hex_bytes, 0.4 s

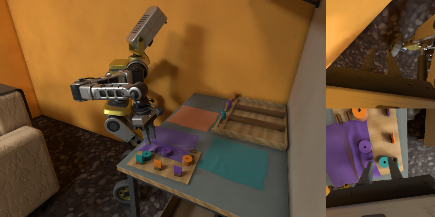R -55 472 686, 19 98 -8, -41 0 -91, 36. L -185 811 1546, -9 99 14, 14 15 -98, 30. Base. Camera 1321, 0 44 90, 100 1 0

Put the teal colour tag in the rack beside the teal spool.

6739E98937EF7E883CABA800800800800800800BA2800800800
